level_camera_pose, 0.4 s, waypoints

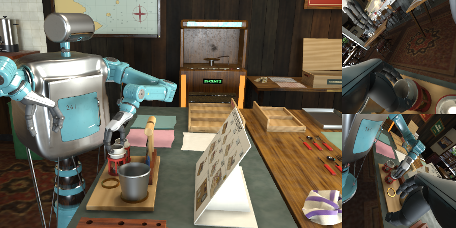R -398 338 952, 0 100 -1, 76 0 65, 50, tips 16 14 125, 21 80 126, 4 79 125. L -210 473 1146, 1 100 0, 57 -1 82, 47, tips 14 -14 124, 21 -76 125, 4 -77 125. Base. Camera 601, 0 28 96, 100 -1 0
R401584488500600499576500565050t500500500i500500500m500500500 L448618536501600500557499582047t500500500i500500500m500500500 B500500500

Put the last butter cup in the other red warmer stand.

Ri501500500 L447620536500600500557500582033t500488499i500507499m500506499
